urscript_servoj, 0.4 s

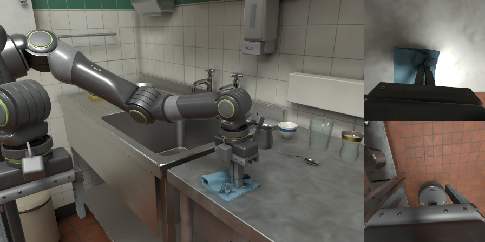R joints 65 -23 54 -3 -115 32, 592 94 992, 0 0 -100, 0 -100 0, 110. L joints 45 42 51 30 -99 71, 616 539 916, 4 6 -100, 100 -7 4, 4. Torso joints 734. Camera 1058 48 1307, -77 55 -32, 59 80 -3
servoj([1.1422, -0.3956, 0.9351, -0.0502, -2.0128, 0.5587]) # right
rq_move(0) # right
servoj([0.7904, 0.7275, 0.8827, 0.5260, -1.7304, 1.2360]) # left
rq_move(247) # left
set_torso([0.734])

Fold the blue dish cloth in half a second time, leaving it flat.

servoj([1.1429, -0.3954, 0.9340, -0.0500, -2.0123, 0.5590]) # right
servoj([0.7862, 0.7307, 0.8919, 0.5301, -1.7376, 1.2387]) # left
rq_move(243) # left
